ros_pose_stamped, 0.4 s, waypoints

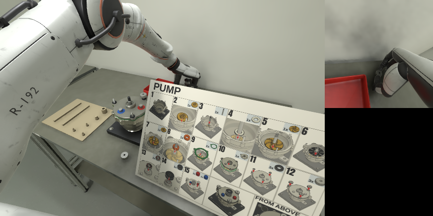R 860 -197 859, 3 -5 -100, 53 -85 6, 8, tips 25 44 154, 25 86 156, 9 61 93, -14 58 83, -30 58 75. Camera 136 -216 1321, 76 17 -63, 18 -98 -5
pose: {position: {x: 0.8601, y: -0.1970, z: 0.8590}, orientation: {x: 0.961, y: 0.276, z: 0.007, w: 0.027}}
gripper: {position: 0.0077}
thumb: {thumb_x: 0.0249, thumb_y: 0.0444, thumb_z: 0.1540}
index: {index_x: 0.0252, index_y: 0.0856, index_z: 0.1560}
middle: {middle_x: 0.0093, middle_y: 0.0612, middle_z: 0.0926}
ring: {ring_x: -0.0139, ring_y: 0.0578, ring_z: 0.0831}
little: {little_x: -0.0305, little_y: 0.0582, little_z: 0.0752}

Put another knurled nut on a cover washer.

pose: {position: {x: 0.8600, y: -0.1977, z: 0.8610}, orientation: {x: 0.961, y: 0.276, z: 0.007, w: 0.027}}
gripper: {position: 0.0000}
thumb: {thumb_x: 0.0255, thumb_y: 0.0541, thumb_z: 0.1503}
index: {index_x: 0.0265, index_y: 0.0758, index_z: 0.1514}
middle: {middle_x: 0.0093, middle_y: 0.0641, middle_z: 0.0886}
ring: {ring_x: -0.0148, ring_y: 0.0604, ring_z: 0.0791}
little: {little_x: -0.0308, little_y: 0.0598, little_z: 0.0726}
